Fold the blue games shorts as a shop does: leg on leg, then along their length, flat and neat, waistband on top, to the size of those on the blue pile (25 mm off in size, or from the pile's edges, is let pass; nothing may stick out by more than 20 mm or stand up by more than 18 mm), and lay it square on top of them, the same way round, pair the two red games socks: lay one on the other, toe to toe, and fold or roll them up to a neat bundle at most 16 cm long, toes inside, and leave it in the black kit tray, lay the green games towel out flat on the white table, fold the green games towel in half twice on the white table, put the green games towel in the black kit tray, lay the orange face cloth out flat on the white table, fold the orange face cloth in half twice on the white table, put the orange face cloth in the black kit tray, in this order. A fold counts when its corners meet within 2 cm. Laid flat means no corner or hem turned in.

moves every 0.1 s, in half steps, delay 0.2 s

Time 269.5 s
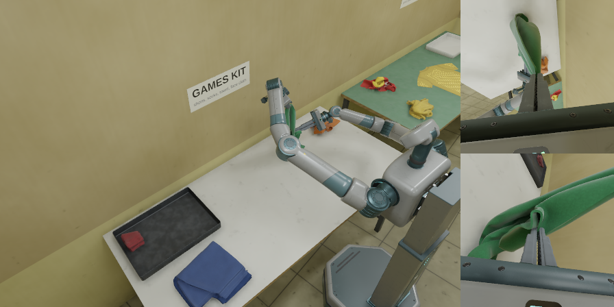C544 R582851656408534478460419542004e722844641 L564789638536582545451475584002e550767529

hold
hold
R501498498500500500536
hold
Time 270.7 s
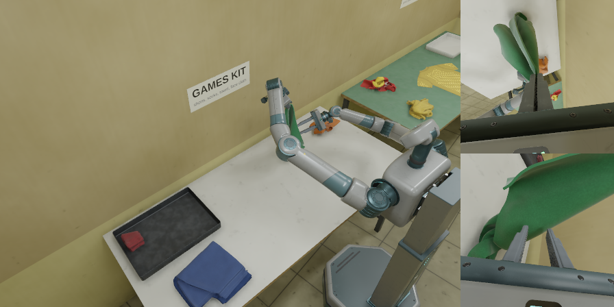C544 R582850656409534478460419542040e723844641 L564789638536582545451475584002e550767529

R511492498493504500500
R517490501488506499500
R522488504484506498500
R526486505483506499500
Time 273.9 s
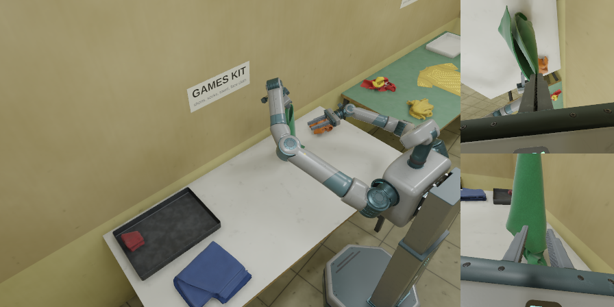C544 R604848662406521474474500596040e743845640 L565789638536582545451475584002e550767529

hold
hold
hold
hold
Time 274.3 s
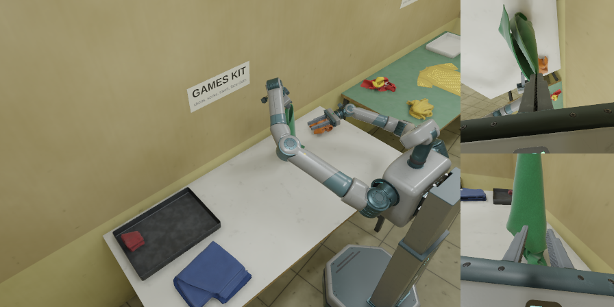C544 R604848662406521474474500596040e743845640 L564789638536582545451475584002e550767529

L500496497
R501488496e494490501 L500488497e506490509
R500476497e494478501 L501476496e506476509
R501458498e494464501 L501460496e506464509
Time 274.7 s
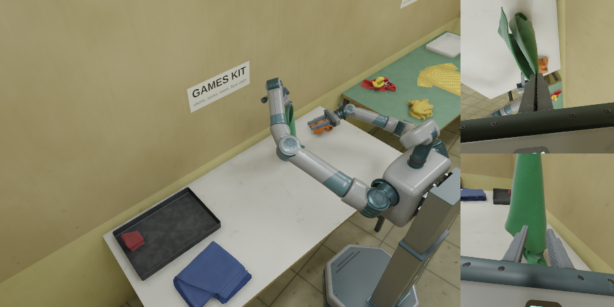C544 R604848662406521474474500596040e743845640 L564789638536582545451475584002e550767529

R502446497e494454501 L501446496e509454512
R501438496e493448502 L501438496e510448513
R501444496e492450501 L501444496e509450512
R500448497e493454500 L501448496e507454510
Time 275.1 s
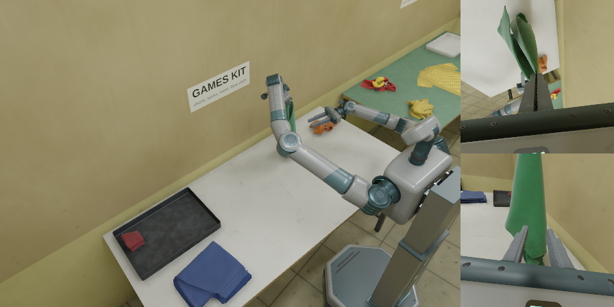C544 R605841662406521474474500596040e743840640 L564782638536582545451475584002e550761529

R500452497e493456500 L501452496e506456509
R500452497e493456500 L501452496e506458509
R500452497e493456500 L501452496e506458509
R500452497e493458500 L502452497e506458509
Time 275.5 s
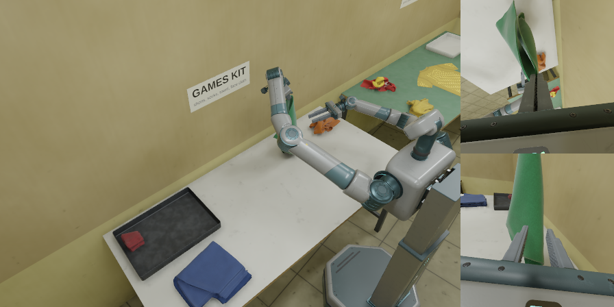C544 R604831662406521474474500596040e744829641 L564772638536582545451475584002e551751529

R501456496e491460498 L501456496e504460508
R501452496e493458500 L501454496e506458509
R501456496e494460498 L501458496e504460508
R501452498e493458500 L501454496e506458509
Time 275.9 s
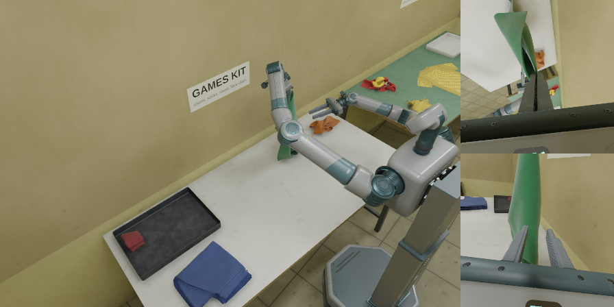C544 R604825662406521474474500596040e744824641 L564766638536582545451475584002e551745529

R501456498e491458498 L501456496e504458511
R500452497e491456498 L501452496e504456511
R500452497e491454498 L501450496e504454511
R500448497e493452500 L501448496e506452509
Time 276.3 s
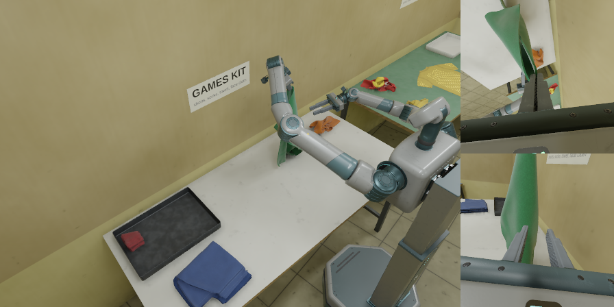C544 R605817662406521474474500596040e744816641 L564758638536582545451475584002e551738529

R501452496e493454500 L501454496e504456508
R501462496e492460497 L501464496e500462507
L501478496
R500490497
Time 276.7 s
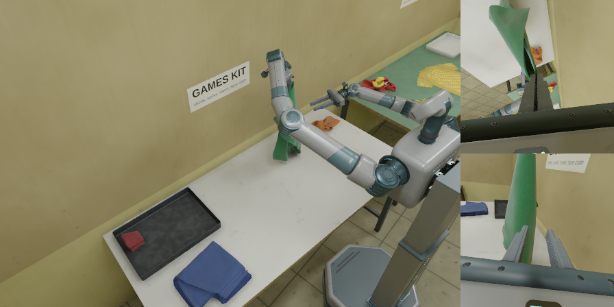C544 R604809662406521474474500596040e744808641 L564750638536582545451475584002e551729529

hold
hold
hold
hold
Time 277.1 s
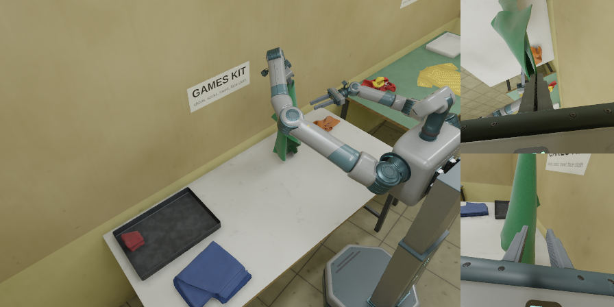C544 R604808662406521474474500596040e743805640 L564749638536582545451475584002e550727529

hold
hold
hold
hold
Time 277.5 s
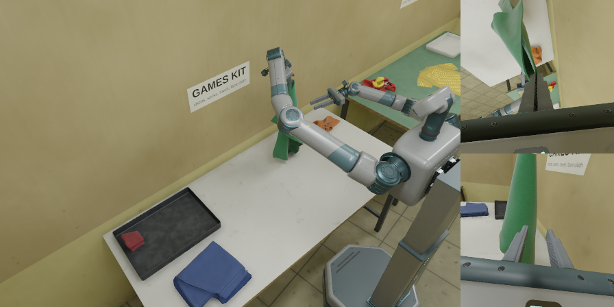C544 R604808662406521474474500596040e744805640 L564749638536582545451475584002e550726529

hold
hold
hold
hold
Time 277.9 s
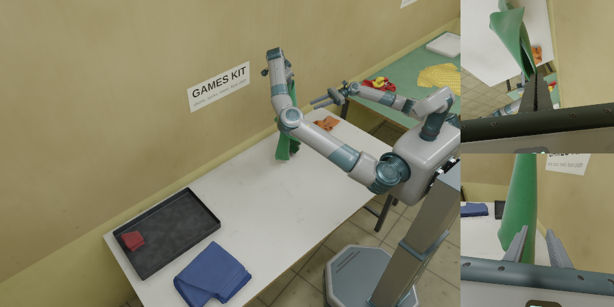C544 R604808662406521474474500596040e743805640 L564749638536582545451475584002e550726529

hold
hold
hold
hold
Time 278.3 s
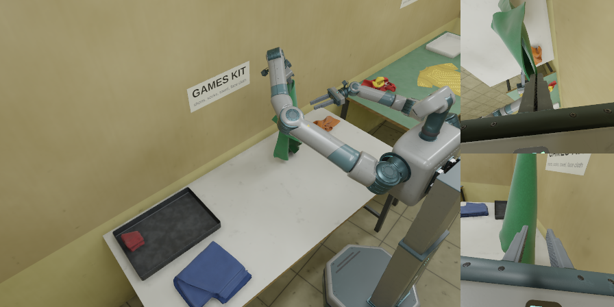C544 R604808662406521474474500596040e743805640 L564749638536582545451475584002e550726529

hold
hold
hold
hold
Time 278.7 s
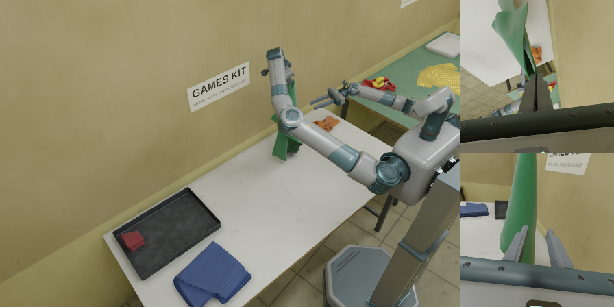C544 R604808662406521474474500596040e743805640 L564749638536582545451475584002e550726529

hold
hold
hold
hold
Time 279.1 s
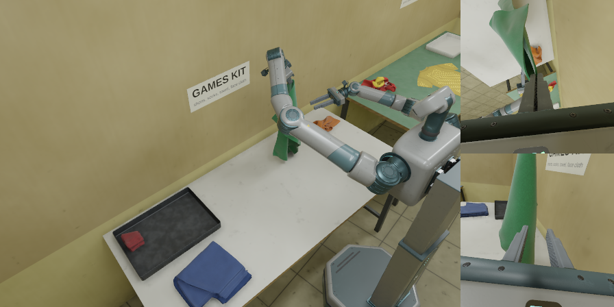C544 R604808662406521474474500596040e743805640 L564749638536582545451475584002e550726529

hold
hold
hold
hold
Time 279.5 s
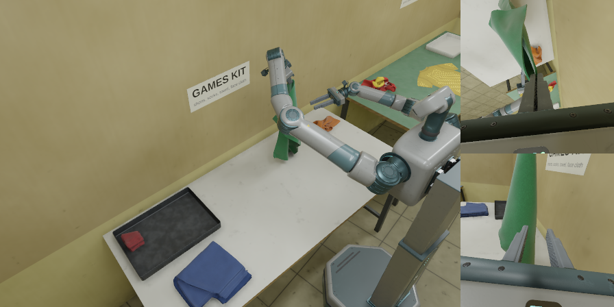C544 R604808662406521474474500596040e743805640 L564749638536582545451475584002e550726529

hold
hold
hold
hold
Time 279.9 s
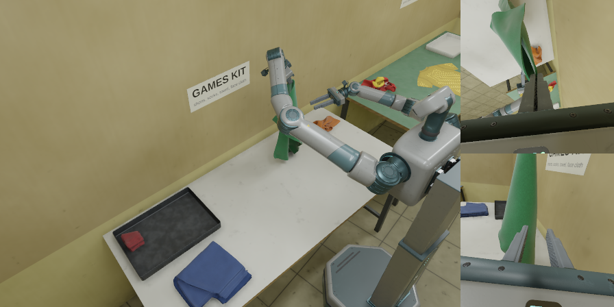C544 R604808662406521474474500596040e743805640 L564749638536582545451475584002e550726529

hold
hold
hold
hold
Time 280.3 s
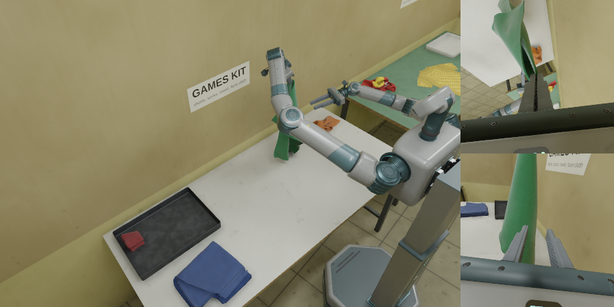C544 R604808662406521474474500596040e743805640 L564749638536582545451475584002e550726529

hold
hold
hold
hold
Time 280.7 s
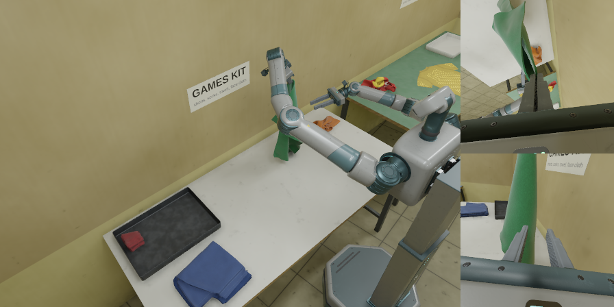C544 R604808662406521474474500596040e743805640 L564749638536582545451475584002e550726529

hold
hold
hold
hold
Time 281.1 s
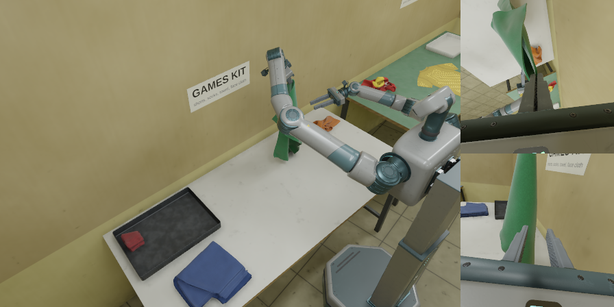C544 R604808662406521474474500596040e743805640 L564749638536582545451475584002e550726529

hold
hold
hold
hold
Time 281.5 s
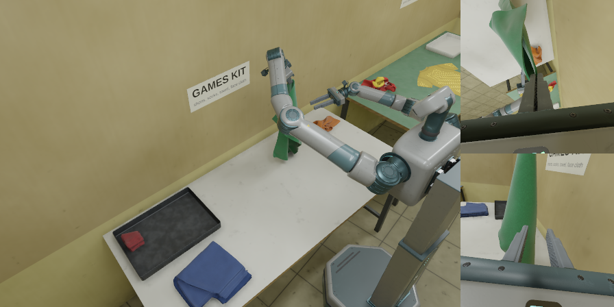C544 R604808662406521474474500596040e743805640 L564749638536582545451475584002e550726529

hold
R500494497e493496500 L501494496e507496510
R500482497e493484500 L501482496e507484510
R502464497e493470500 L501464496e508470513
R502444497e492456501 L502446497e509456514
R501438496e492448501 L502438494e509448514
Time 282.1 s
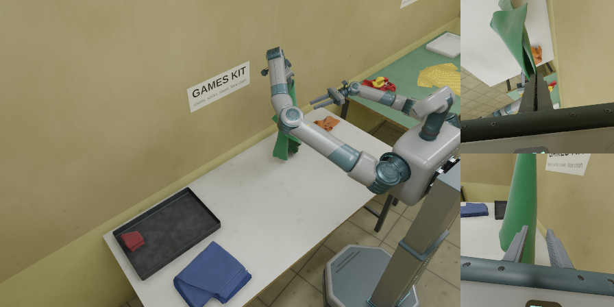C544 R604807662406521474474500596040e744804640 L564748638536582545451475584002e550725529

R501440496e492448501 L501440496e509448512
R500444497e492450501 L501444496e507450510
R500450497e493454500 L501450496e506454512
R500452497e491456498 L501452496e504456511
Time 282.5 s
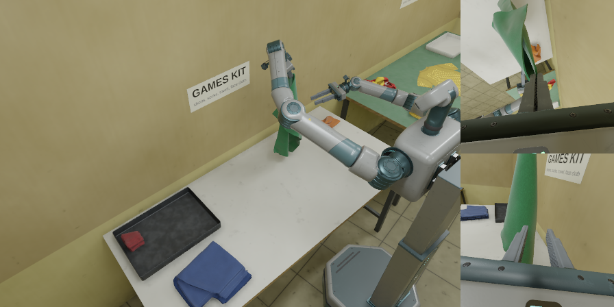C544 R605798662406521474474500596040e744796640 L564739638536582545451475584002e551717529

R501452496e491454498 L501452496e504454511
R501456496e492456497 L501458496e501456508
R501468496e492466497 L501470496e500468507
hold
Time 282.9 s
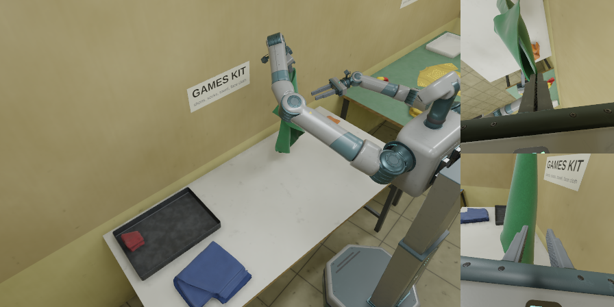C544 R604789662406521474474500596040e744786640 L564730638536582545451475584002e551707529

R500494497
hold
hold
hold
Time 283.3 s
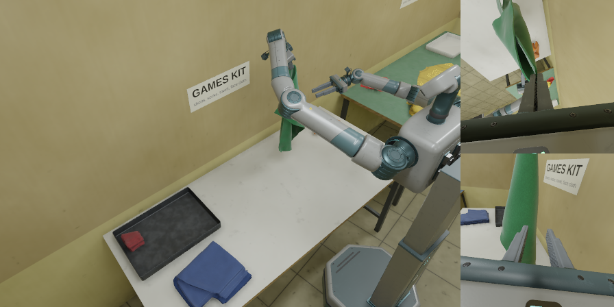C544 R605786662406521474474500596040e744783640 L564727638536582545451475584002e550705529

hold
hold
hold
hold
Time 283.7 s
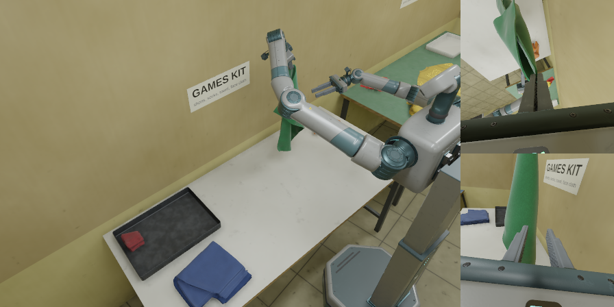C544 R604786662406521474474500596040e744783640 L564727638536582545451475584002e550705529

hold
hold
hold
hold
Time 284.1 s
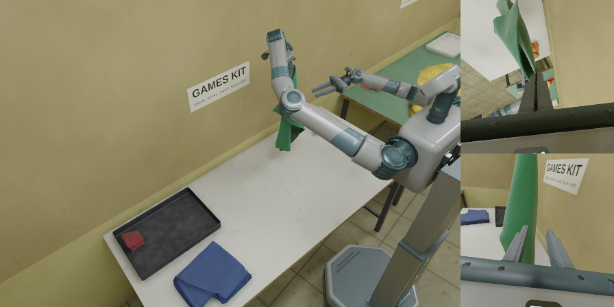C544 R604786662406521474474500596040e744783640 L564727638536582545451475584002e550705529

hold
hold
hold
hold
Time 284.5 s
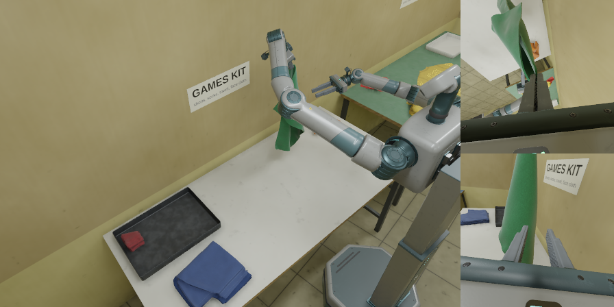C544 R604786662406521474474500596040e744783640 L564727638536582545451475584002e550705529

hold
hold
hold
hold
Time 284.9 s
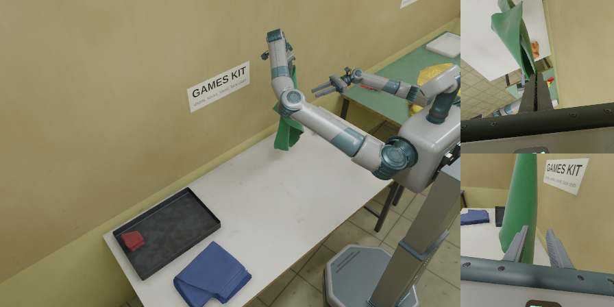C544 R604786662406521474474500596040e744783640 L564727638536582545451475584002e550705529

hold
hold
hold
hold
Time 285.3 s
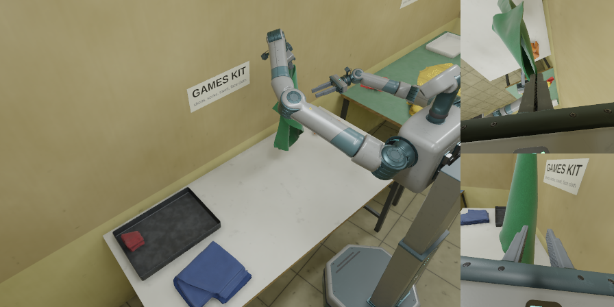C544 R604786662406521474474500596040e744783640 L564727638536582545451475584002e550705529

hold
hold
hold
hold
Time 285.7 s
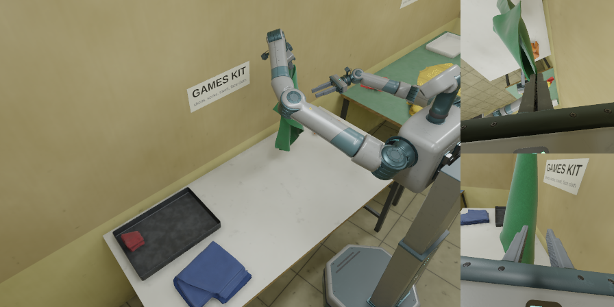C544 R604786662406521474474500596040e744783640 L564727638536582545451475584002e550705529

hold
hold
hold
hold
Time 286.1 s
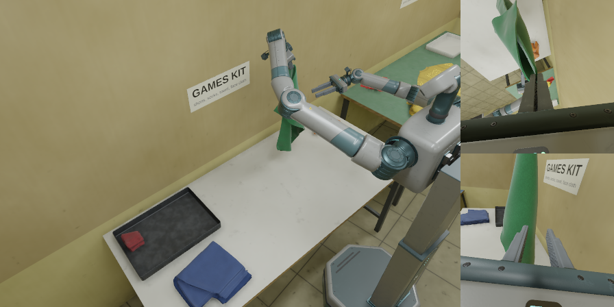C544 R604786662406521474474500596040e744783640 L564727638536582545451475584002e550705529

hold
hold
hold
hold
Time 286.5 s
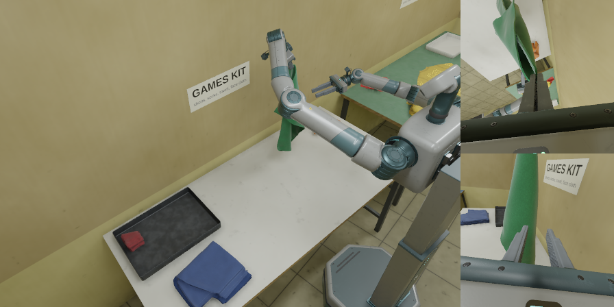C544 R604786662406521474474500596040e744783640 L564727638536582545451475584002e550705529

hold
hold
hold
hold
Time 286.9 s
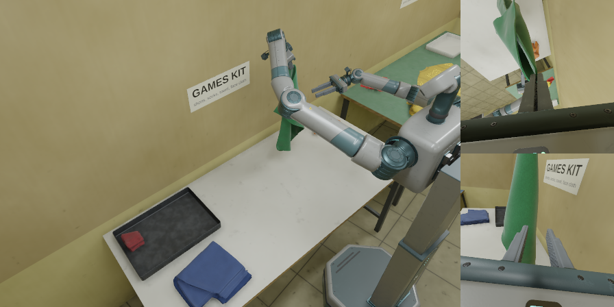C544 R604786662406521474474500596040e744783640 L564727638536582545451475584002e550705529

hold
hold
hold
hold
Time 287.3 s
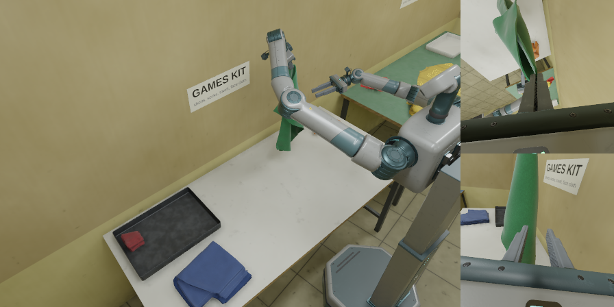C544 R604786662406521474474500596040e744783640 L564727638536582545451475584002e550705529

hold
hold
hold
hold
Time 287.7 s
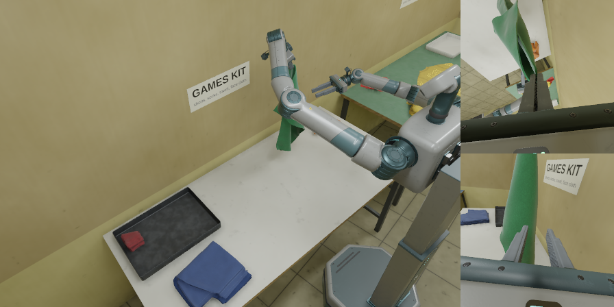C544 R604786662406521474474500596040e744783640 L564727638536582545451475584002e550705529

hold
hold
hold
hold
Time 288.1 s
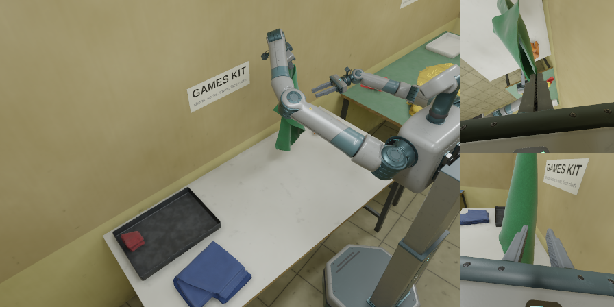C544 R604786662406521474474500596040e744783640 L564727638536582545451475584002e550705529

hold
hold
hold
hold
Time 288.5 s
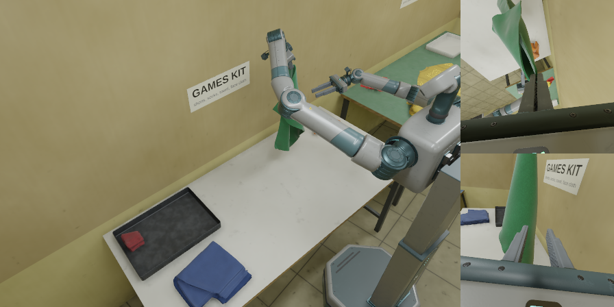C544 R604786662406521474474500596040e744783640 L564727638536582545451475584002e550705529

hold
hold
R501498496 L500500493500502500500
R502500494 L501502488499506502500
R504502491 L501506483499512504500
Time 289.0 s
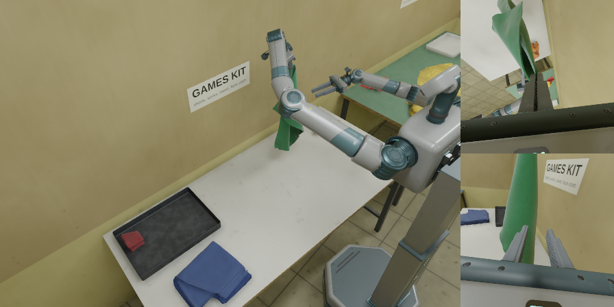C544 R604786662406521474474500596040e744783640 L564727638536582545451475584002e550705529

R505504486 L501508478498520506500
R508504483 L502512471497526510500
R510506480500500503500 L501514468497532510500
R510508480 L501516466498534513500
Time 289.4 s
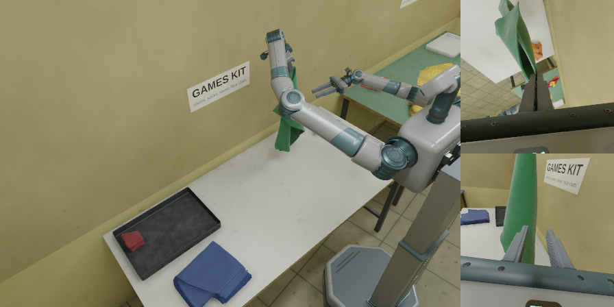C544 R605787661406521474474500596040e744784640 L564729636537583541459475588002e550705529

R510508480500498503500 L499516464498534513500
R510506480 L501516466498534513500
R510506480499498502500 L501516466498536513500
R510506480 L503514467498536513500
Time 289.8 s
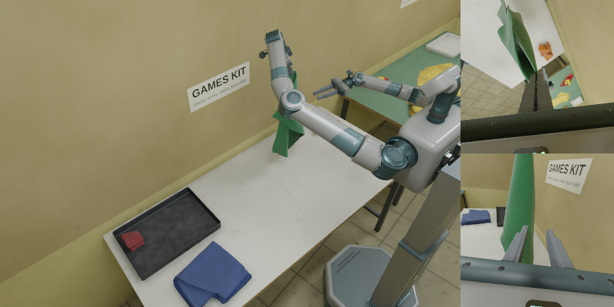C544 R607789658406519474473500596040e747786638 L564732630538587532481473595002e550706530

R510506480 L504514468498536513500
R510508480 L505512471498534513500
R510508480500498503500 L505510471496534512500
R509506479 L506508472496536512500
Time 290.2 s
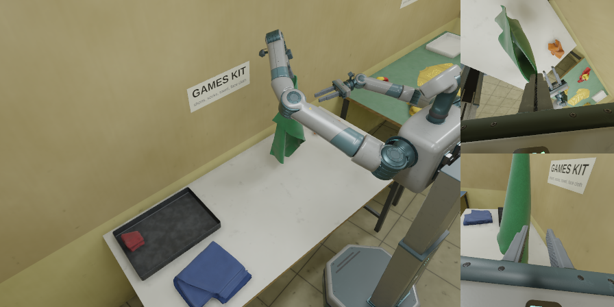C544 R608790655405519473473500596040e749787637 L564735626537590523503474597002e551706531

R509508479 L505508474498536513500e517492518
R509508479 L508506476499536512500e517494518
R510506480499500502500 L508504476500536510500e515494517
R510506480499498502500 L510504477501536508500
